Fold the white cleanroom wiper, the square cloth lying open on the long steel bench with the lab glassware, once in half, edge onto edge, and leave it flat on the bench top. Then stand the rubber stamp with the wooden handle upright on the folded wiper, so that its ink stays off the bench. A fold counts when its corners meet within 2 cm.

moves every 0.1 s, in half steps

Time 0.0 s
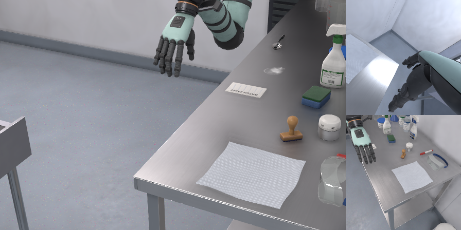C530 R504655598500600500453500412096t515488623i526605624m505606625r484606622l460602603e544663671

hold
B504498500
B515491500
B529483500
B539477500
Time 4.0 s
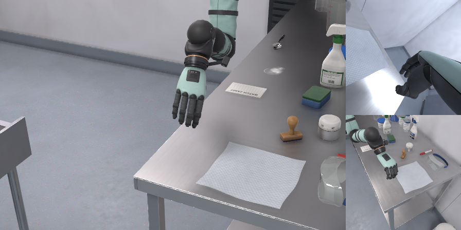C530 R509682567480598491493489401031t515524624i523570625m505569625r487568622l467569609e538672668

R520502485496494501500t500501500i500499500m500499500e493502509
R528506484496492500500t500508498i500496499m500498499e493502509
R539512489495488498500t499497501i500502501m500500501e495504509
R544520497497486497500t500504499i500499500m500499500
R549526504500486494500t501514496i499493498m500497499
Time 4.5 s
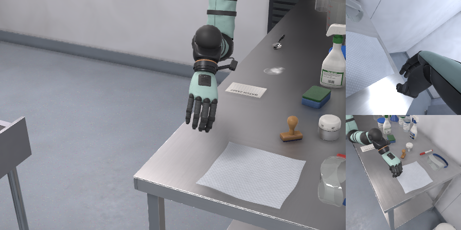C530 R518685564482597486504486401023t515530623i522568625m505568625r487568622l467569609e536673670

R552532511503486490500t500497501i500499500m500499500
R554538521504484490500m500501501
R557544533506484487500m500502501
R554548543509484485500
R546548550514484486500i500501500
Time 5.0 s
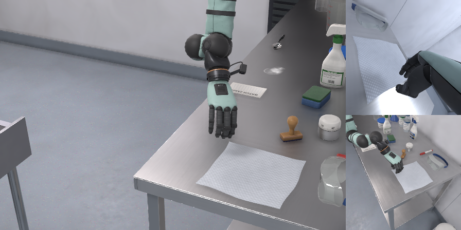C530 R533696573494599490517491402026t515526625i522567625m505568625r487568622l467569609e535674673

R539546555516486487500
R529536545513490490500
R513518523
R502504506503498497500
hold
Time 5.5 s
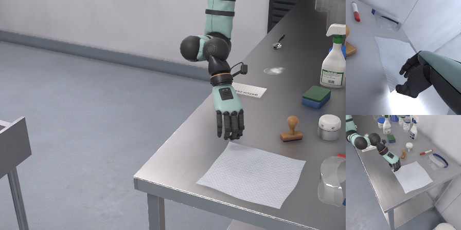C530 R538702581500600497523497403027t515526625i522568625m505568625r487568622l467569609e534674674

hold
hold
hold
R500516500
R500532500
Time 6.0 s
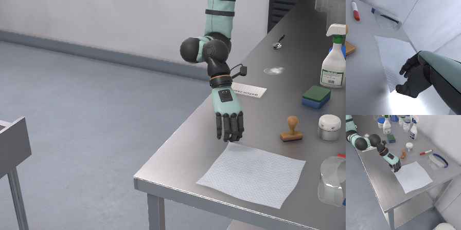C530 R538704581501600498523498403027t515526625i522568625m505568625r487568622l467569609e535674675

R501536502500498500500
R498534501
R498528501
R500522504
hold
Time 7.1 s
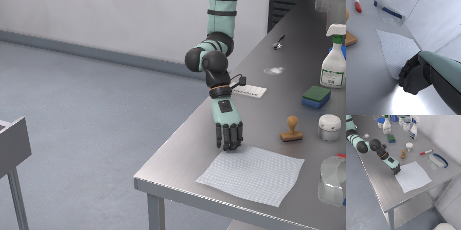C530 R538711581501600498524498403000t516547618i521558623m505561623r488563622l468564609e538676681

Rt500499501i500498500m500499501r500497500l501497500
Rt499490506i500502502m500502502r500496500l501496500
Rt499489506r500496500l501497500
Rt500490504i500503501r500498500
Rt500492502i500504501m500502501r500501500l500502500
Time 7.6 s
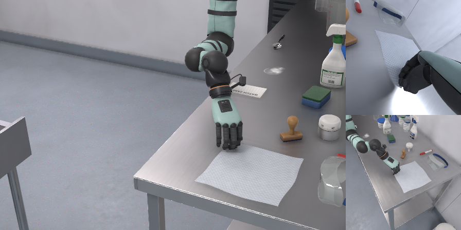C530 R538711581501600497524497403001t516543622i521557624m505559624r488558622l469559609e538676681

Rt499489503i501506502m500503502r500505500l499505500
Rt499489503m500504502r500505500l499505500
Rt499494502m500502501r500501500l500501500
R500508504t499493502i500501501m500501501r500499500
Rt499496502i500499501m500498501r500497500l501497500
Rt501509497i500495498m500498499r500495500l501495500
Rt503524489i499487494m500493497l501495500
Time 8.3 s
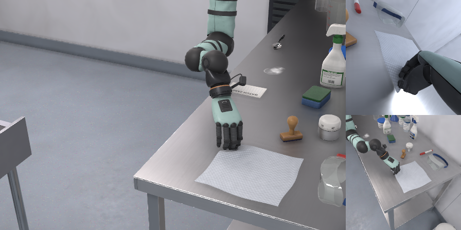C530 R538711581501600497524497403005t515539623i521558625m505559625r488559622l469561609e538676681

Rt504530485i499484493m500491496r500496500l501496500
Rt503520490i499489496m500494499
Rt503516492m500497499
Rt500487505i500505502m500503502r500501500l500501500
Rt500488505i500502502m500502502
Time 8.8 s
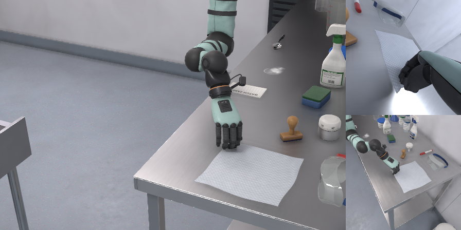C530 R538711581501600497524497403000t515545621i521555623m505555623r488556622l470557609e538676681

Rt500493504i500501502m500499502r500498500l500498500
Rt500499503i500500502r500495500l501495500
Ri500498501m500497501r500494500
Rt500501501i500497500m500496500r501494500l501495500
R500504504t500503500i500495500m500495500r500494500l501495500
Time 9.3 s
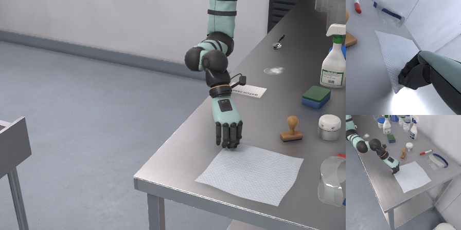C530 R538711581501600497524497403000t515544624i521554626m505552625r489550622l471552609e538676681

R500496504i499494499m500495500
R502486499i499493499m500495500
R502474488t502512496i499492497m500496498
R503476486t504530487i499483493m500492495
R501488493t507544474i498475487m500488492
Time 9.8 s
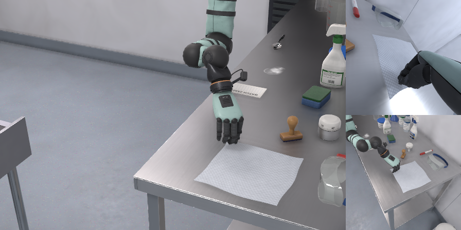C530 R539706579501600497523497403000t514545624i521552626m505550626r489547622l472549609e536675677

Rt508545471i498474486m500486492
Rt501497500i500498499m500500499r500504500l499503500
hold
Rt502495501i500498499
Rt503518492i499488495m500494497
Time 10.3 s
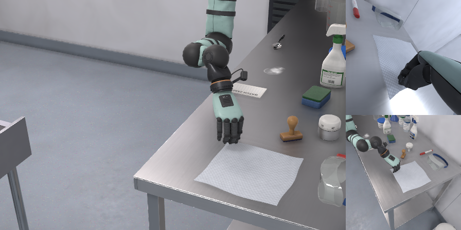C530 R539706579501600497524497403000t514543624i521552626m505551625r489550622l471551609e536674676

Rt506537479i498478489m500489494l500501500
Rt507537478i498478489m500489494
Rt507533481i498479490
Rt506527485i498481491m500490495
Rt506525487i498482492
Rt505522489i499484493m500491496
Rt505521489m500492495
Rt504519491i499485494m500492496
R499502503t504517492i499486494m500493496r500501500
R499502507t503507496i500494497m500499498r500504500l499504500
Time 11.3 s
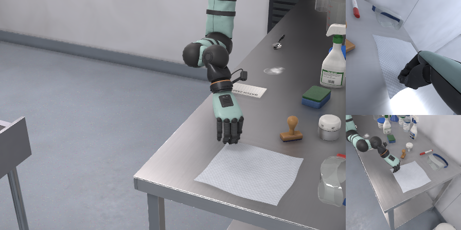C530 R538706580501600497524497403000t514547623i521552626m505552626r489551622l471552609e536675676

R496502510t502499500i500497498m500500499r500503500l500502500
R494504513t501490502i500505500m500505500r499506500l499505500
R496504512t501493502i500501500m500502500r500502500l500501500
R498504512t501491501i500504500m500505500r500504500l499504500
R497506508t500492500i501506500m500506500r499506500l499506500
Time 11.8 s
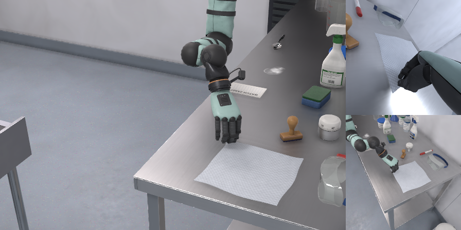C530 R537707583501600497524497403003t515538625i521556626m505556625r488557622l470557609e536675679

R498514505t500490500i501509500m500509500r499509500l498509500
R500520500t500489500i501511500m500511500r499509500l498510500
R500522500t500490500i501510500m500510500r499510500l498508500
R500518500l499506500
Rt500495500l499504500
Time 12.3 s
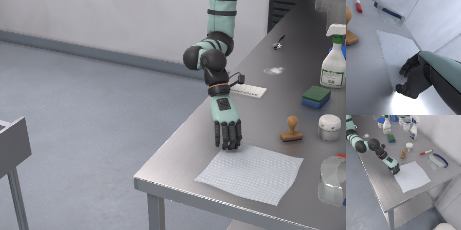C530 R537710583501600497523497403028t515526624i522569625m505569625r487569622l467569609e538676682

Rt500498501i500499500m500499500r500499500l500500499
Rl500499500
R500512506t499501501i500497500m500497500r500497500l501497500
Rt500503500i500497500m500499500r500495500l501496500
Rt501521494i499488497m500494498r501494500l501494500
Rt504536485i498481493m500490496l501495500
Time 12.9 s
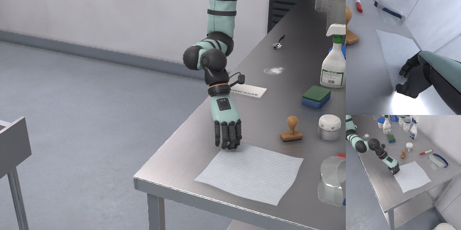C530 R537711583500600498523498403021t515530623i522565625m505567625r488565622l468566609e537676681

Rt504535484i499481493m500490496r500496500
Rt502516493i499491497m500494499r500496500l501497500
Rt501502500i500496499m500499501l501497500
Rt501495503i500498500m500501502r500496500l501496500
Rt500493504i500499501m500502502r500496500l501496500
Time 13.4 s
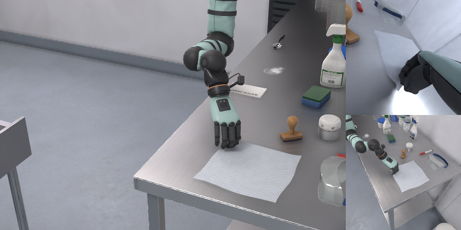C530 R537711583501600497524497403000t516548618i521556622m505558622r488559622l469560609e538676682

Rt500492504i500501502
Rt500494503
Rt500493503i500504502m500503502r500502500l500502500
Rt500490503i501507502m500504502r499506500l499506500
Rt499488503i501508502m500505502r499507500l499507500
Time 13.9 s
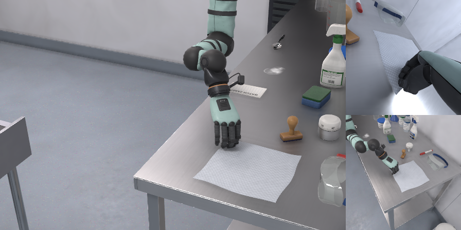C530 R537711583501600497523497403001t516541622i521556624m505559624r488558622l469560609e538676682

Rt499487503i501508502m500505502
Rt499487503i501508502m500506502
Rt499486503
Rt499485503i501508502m500505502
Rt499493502i500503501m500502501r500497500l501498500
Rt500503499i500497499m500498499r501494500l501494500
Rt501513496i499492498m500496499
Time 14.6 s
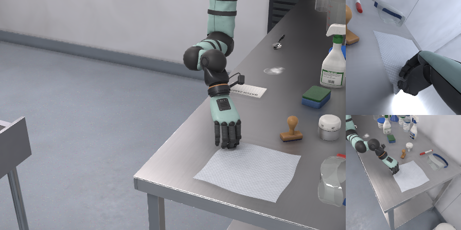C530 R537711583501600497523497403008t515538622i522560624m505562625r488560622l469561609e538676682

Rt502522492i499488496m500493498
Rt504526487i499486494m500493497
Rt504526485i499485493m500492497r500498500l500498500
Rt505526484i499483493m500493497
Rl500498500
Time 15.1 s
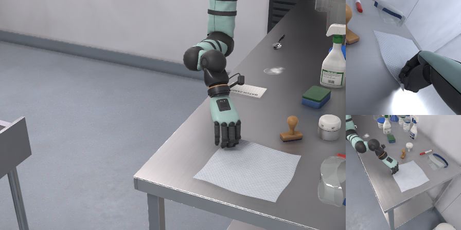C530 R537711583501600497524497403000t515551618i521556623m505555622r488556622l470558609e538676682

Ri498482492m500493497r500498500l500498500
Rt506525484i498481491m500492497r500497500l501497500
Ri498480491
Rm500492497
R501504504m500493497r500499500l500499500
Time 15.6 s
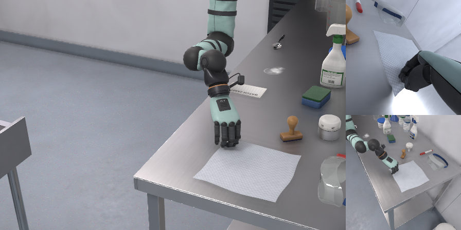C530 R537711583501600497523497403000t514552618i521555624m505553622r489553622l470554609e538676682

R500496504t506525483i498480491m500492497r500499500l500499500
R500486500t501489506i500502502m500503503r500497500l500498500
R503474490t500491506i500499501m500500502r501494500l501495500
R503472486t500493505i500497500m500499502
Rt500497503i499494500m500496501l501496500
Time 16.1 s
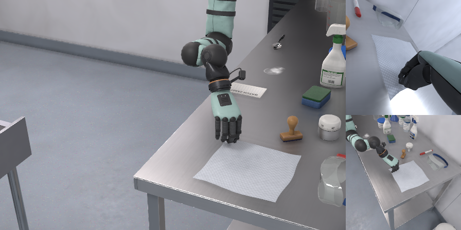C530 R537706581501600497523497403000t515544624i521556625m505554625r489548622l471550609e536675678

Rt500500501i499494500r500503499l500502500
R503500501t502517493i499490496m500495497
Rt501504498i500495498m500498498
Rt501502499i500497499m500498499
Rt505532481i498479490m500489494
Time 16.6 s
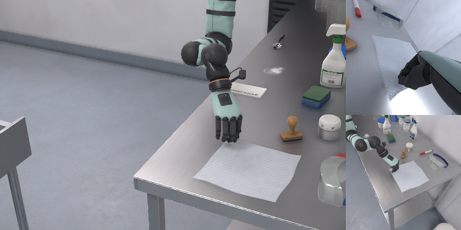C530 R538706581501600497524497403000t515544624i521554626m505551625r489551621l471552609e536675677

R498500501t505534481
R498502505497496499500t503520490i499489495m500497497r500504501l499504500
R497502510496492500500t502501499i500496498m500500499r500503500l499503500
R499504513t501488502i500504500m500506500r499506500l499505500
R498502512t501492502i500500499m500502501r500501500l500501500
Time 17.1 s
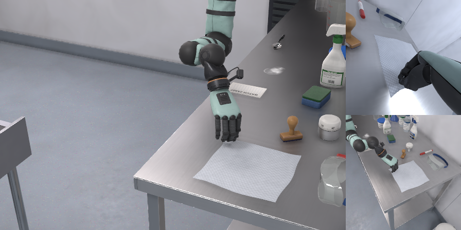C530 R537706583501600495527495404000t515545623i521554626m505553625r489554621l470556609e536675679

R498502512t500491502i500504500m500505501r500504500l499504500
R499502507t500492500i501506500m500506500r499506500l499506500
R500502504t500490500i501510500m500509500r499509500l498509500
R499504503t500488500i501511500m500511500r499510500l498510500
R499514503t500488500i501511500m500511500r499511500l498511500
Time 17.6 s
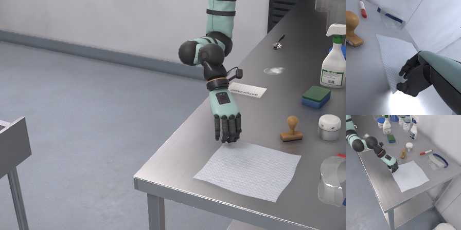C530 R537707585501600495527495404022t515528625i522566625m505566625r488566621l468567609e536675681

R501520502t500490500i501509500m500509500r499509500l498509500
R501522502
R500518500
hold
Rt500502500r500498500l500498500
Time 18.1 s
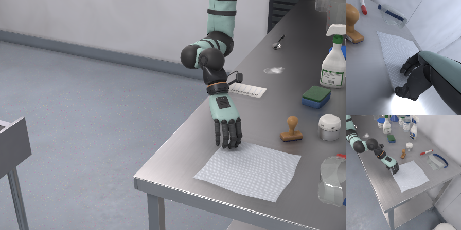C530 R537710585501600496527496404038t515520624i523573625m505573625r487573622l466574609e537676683

Rt500508499i500497499m500498499r501494500l501494500
Rt501519496i499492498m500495498
Rt502531492i499486497m500492498
Rt504534488i499484496m500491498
Rt499485504i500506502m500503502r500504500l499503500
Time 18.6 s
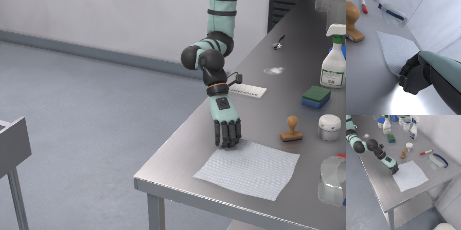C530 R537711585501600496527496404000t517548617i522560622m505564623r487567622l468568609e538676683

Ri501512503
Rt498469507i501514503m500509503
Rt499484503i500505501m500503501r500499500l500499500
Rt499488502i500498500m500498500
Rt499500500i500497499m500498499
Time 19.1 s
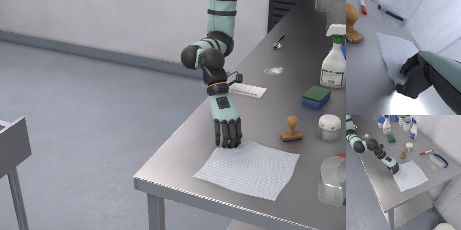C530 R537710584501600495527495404029t516527624i523571625m505570626r487570622l467570609e538676683

Rt500511498i500494499m500496499r500496500l501496500
Rt501520495i499491498m500495498
Rt503526491i499488497m500493498
Rt502517494r500497500l500498500
Rt500502500i500497500m500497500r500497500l501497500
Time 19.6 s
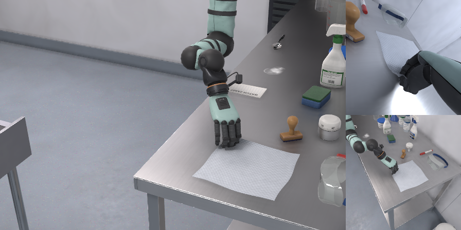C530 R537711585501600495527495404000t517548618i522561623m505563623r488565622l468566609e538676683

Rt499494503i500501501m500500501r500496500
Rt499492504i500502501l501497500
Rt499493503m500501501r500498500
Rt500492503i500503501m500502501r500501500l500501500
Rt499489504i500502502m500501502r500502500
Rt499488504
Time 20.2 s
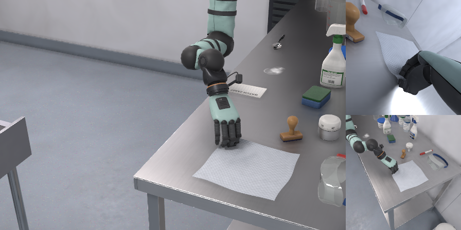C530 R537711585501600495527495404008t516540622i522563624m505563624r488563622l468564610e538676684

Rt499492503i500501501m500499501r500498500l500498500
Rt499494502i500497500m500497500
Rt500507498i499493498m500497499r500494500l501495500
Rt502520492i499487496m500494497l501496500
Rt502521491i499488495m500494497r500496500l501496500
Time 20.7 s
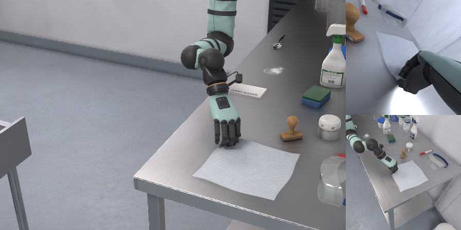C530 R537711585501600495527495404000t516543622i521557624m505560624r488558622l469560610e538676683

Rt501509496i500495498m500497499
Rt501503499i500498499m500501501
Rt501499500i500499500m500502501r500499500
Rt500497501i500500501m500502501
Rt500496502i500501501m500502501
Rt500495502i500502501
Rl500499500
Rt500495502
Rm500501501
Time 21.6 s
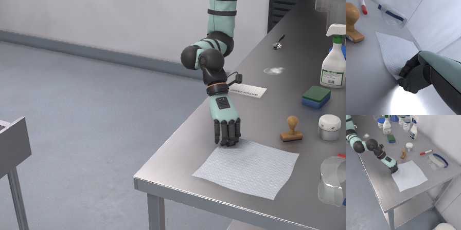C530 R537711585501600495527495404002t515542622i522559625m505559625r488556622l470557610e538676683

Rt500498501i500500501
Rt501504498i500497499m500498499r500499500
Rt501511496i499493498m500496499
Rt501512495i499493497l500499500
hold
Rr500499500
Rm500498499
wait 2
R501502502
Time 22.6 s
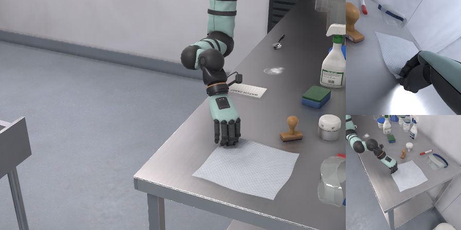C530 R537711585501600495527495404000t515545621i521558624m505556624r489554622l470556610e538676684

R501500502
R501496502
R500488500
R500482496
R502478488
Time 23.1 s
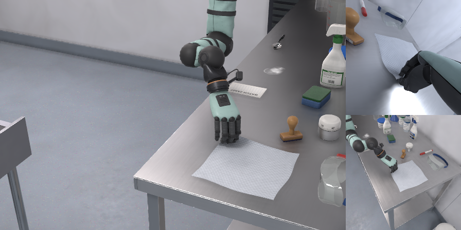C530 R537708585501600495527495404000t515545621i521558624m505556624r489554622l470556609e537676682

R504480488
hold
hold
hold
R500500500
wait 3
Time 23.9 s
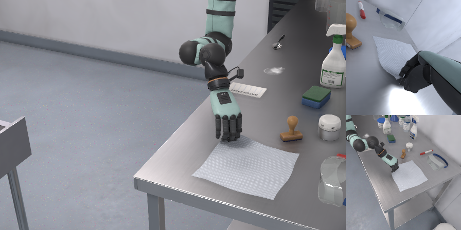C530 R538706583501600495527495404000t515545621i521558624m505556624r489554622l470556609e536675679

hold
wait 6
R507496480500508500500
R513492458500516500500
R517490450500520500500
R514492454498522501500
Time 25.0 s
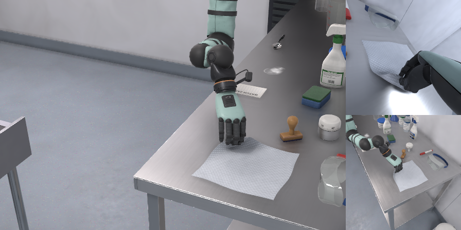C530 R540705575501600496515496401000t515545621i521558624m505556624r489554622l470556609e537675677

R510492461498522501500
R507494469498520501500
R503492471498520501500
R503494475498520501500
R503494475498520501500
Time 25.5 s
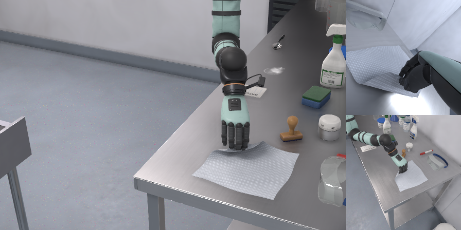C530 R542703566500600495496495400000t515545621i521558624m505556624r489554622l470556609e543675676

R500496472498520501500
R496496469497522503500
R494498468497524503500
R494498468496524501500
R488498466497522503500
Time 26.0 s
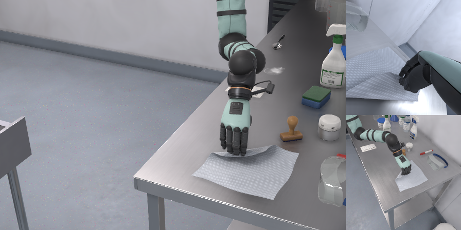C530 R541702558498600493475493403000t515545621i521558624m505556624r489554622l470556609e548672667

R487498467497522503500
R487498467496524501500
R484500470497524503500
R482500473497524503500
R480498478496522501500
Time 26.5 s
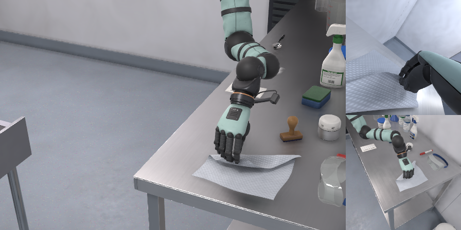C530 R537702549495599491454489412000t515545621i521558624m505556624r489554622l470556609e552667656

R480498482497522503500
R479500485497524503500
R479500485496522501500
R475500491499522503500
R474500495499522503500
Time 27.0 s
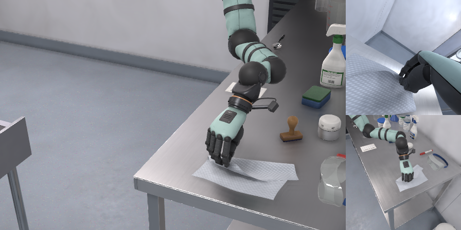C530 R530702546491599490437486424000t515545621i521558624m505556624r489554622l470556609e554663648

R479498496497520503500
R477502501497518503500
R477502501499518503500
R474502506499518503500
R477500507499516503500
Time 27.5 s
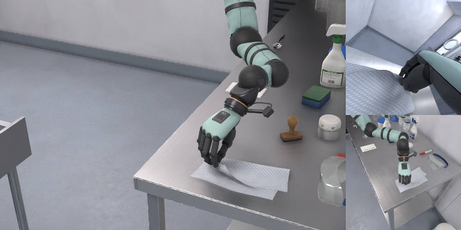C530 R523702546487599490425483436000t515545621i521558624m505556624r489554622l470556609e555660643

R480502508499514503500
R481500507499512503500
R489500504500508500500
hold
R500500500
